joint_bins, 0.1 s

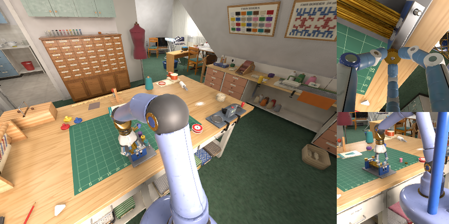R joints 9 19 20 107 -8 55 -164, 482 60 109, 0 0 -100, -100 1 0, 20, tips 0 -18 146, 16 9 146, -15 9 146. Torso joints 530. Camera 14 105 689, 68 -42 -60, -52 -85 0

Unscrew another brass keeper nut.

130 128 129 129 128 127 121 10 128 128 128 128 128 128 128 128 128 128
